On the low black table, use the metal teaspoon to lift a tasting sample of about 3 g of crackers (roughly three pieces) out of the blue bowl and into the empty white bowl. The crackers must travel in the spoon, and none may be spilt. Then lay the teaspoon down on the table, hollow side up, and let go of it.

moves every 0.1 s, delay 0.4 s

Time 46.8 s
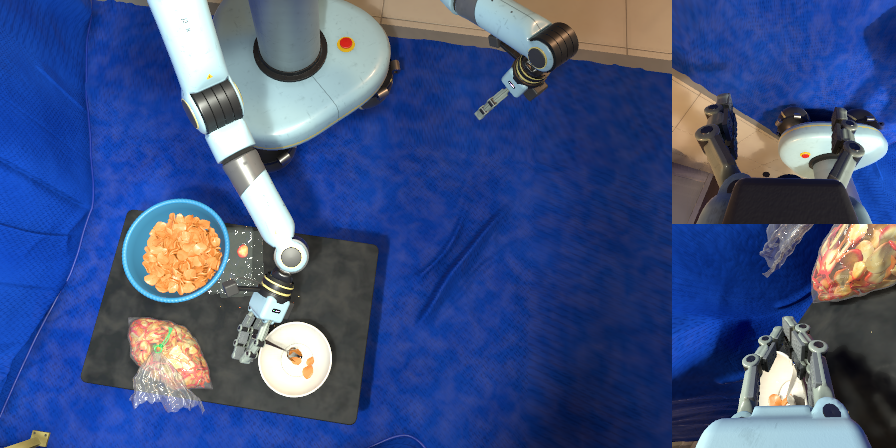C572 R457761267457533416451569553000e446705377 L593749402491599512419500441104e552708459

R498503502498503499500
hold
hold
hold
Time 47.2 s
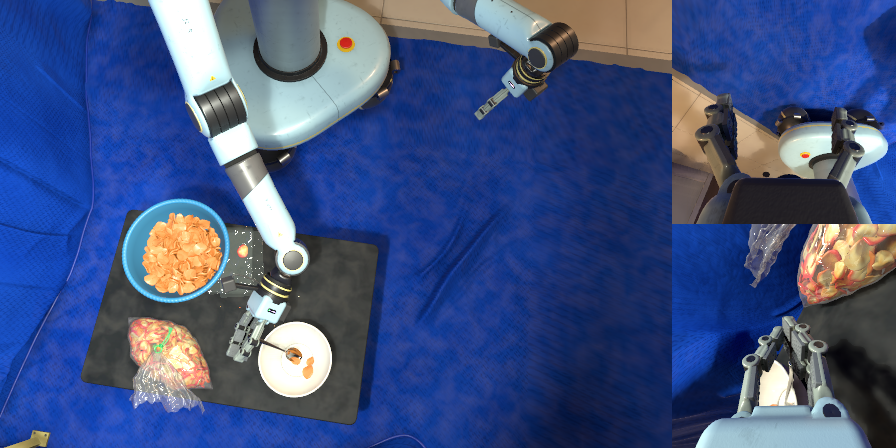C572 R454764268452531418459575552000e448704374 L593749402491599512419500441104e552708459

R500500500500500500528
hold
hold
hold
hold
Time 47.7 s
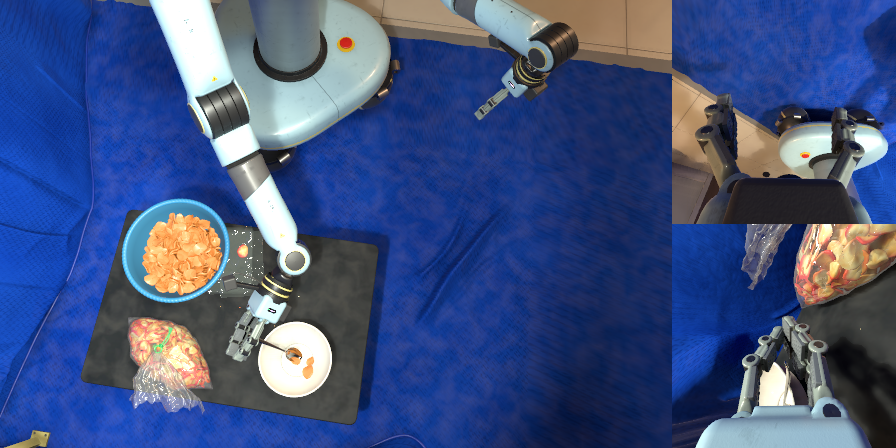C572 R453764268451530418460576552000e450703373 L593749402491599512419500441104e552708459

hold
R501500503
R505499507500501500500
R509498512
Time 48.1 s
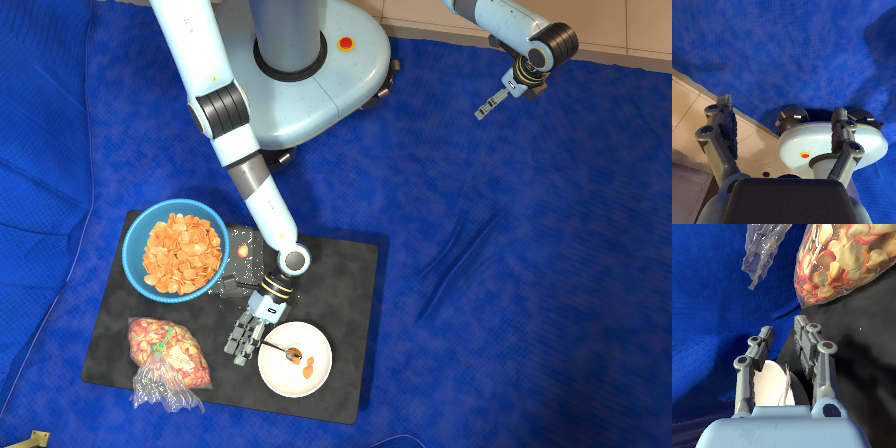C572 R453764268451530418461576552028e450703373 L593749402491599512419500441104e552708459

R512497515499502501500
R513499515
R512500512499501501500
R509500507499501501500
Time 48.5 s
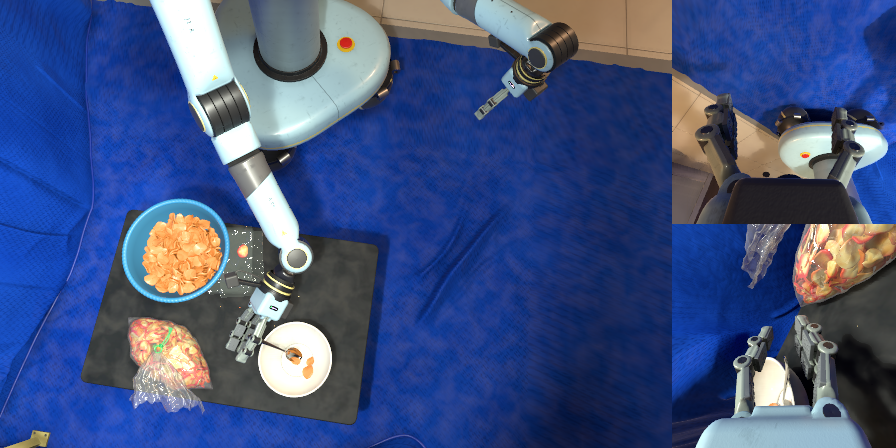C572 R455764270450531419461576553028e450704375 L593749402491599512419500441104e552708459

R506501504499501501500
R503501502
R501501501
hold
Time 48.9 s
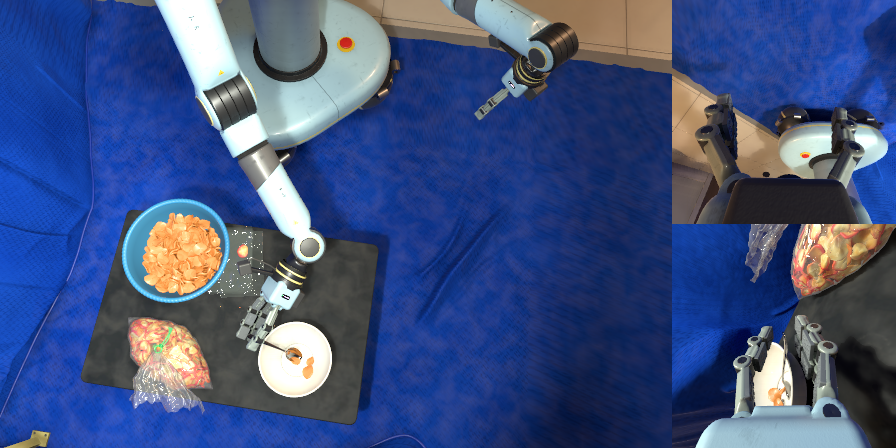C572 R460763276448529419461576552028e452705379 L593749402491599512419500441104e552708459

hold
hold
R502502499500500500492
R503503498
R502502498
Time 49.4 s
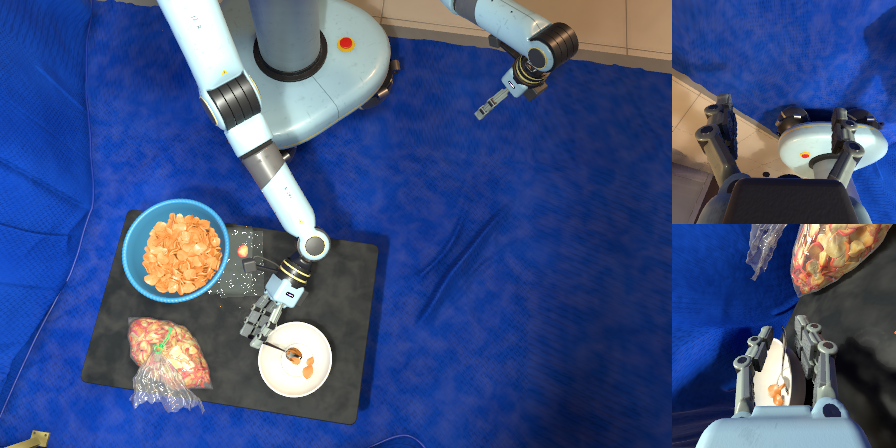C572 R461764276448528420461576552028e454705379 L593749402491599512419500441104e552708459

hold
hold
R500500500500500500480
hold
hold
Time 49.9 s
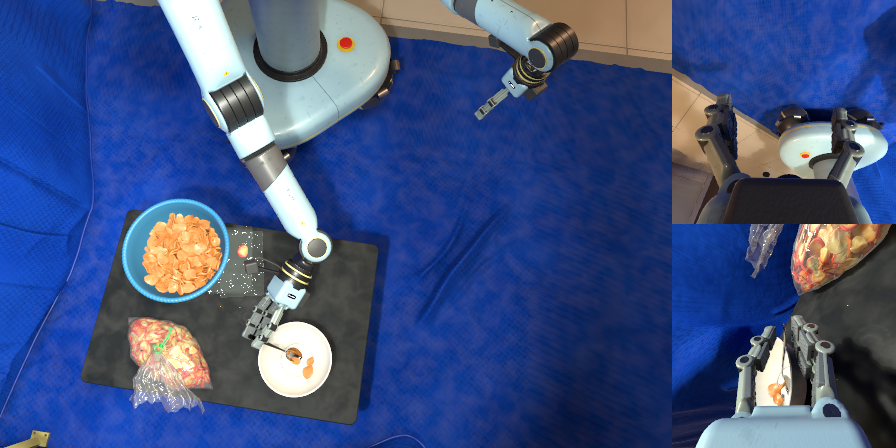C572 R462764276448528420461576552020e456704377 L593749402491599512419500441104e552708459

hold
R501500500
hold
hold
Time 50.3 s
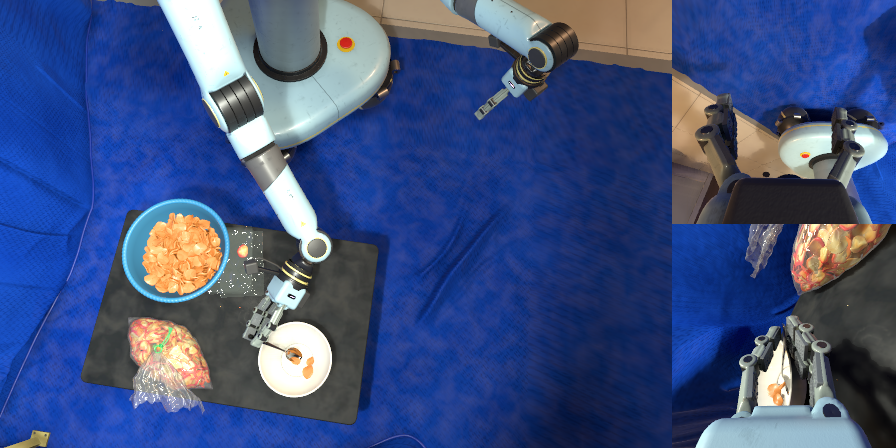C572 R462764276448528420461576552003e456704377 L593749402491599512419500441104e552708459

hold
hold
hold
hold
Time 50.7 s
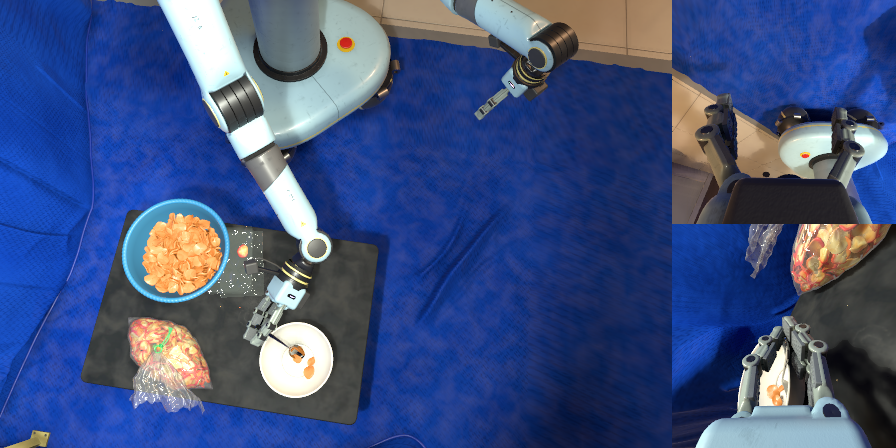C572 R462764276447528420461576552000e456704377 L593749402491599512419500441104e552708459

R500500500500500500520
R499499500
hold
R499500502
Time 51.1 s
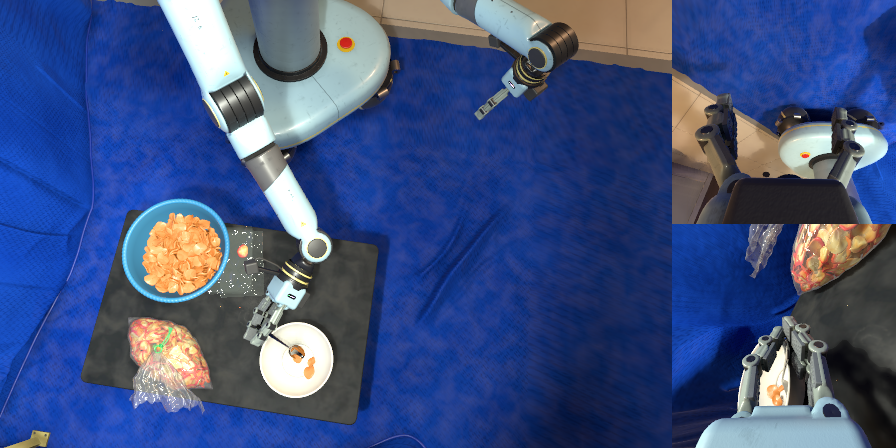C572 R462764276447528420461576552000e456704377 L593749402491599512419500441104e552708459

R501500505499502501500
R504499509497505502500
R507498511496506503500
R508498512496507504500
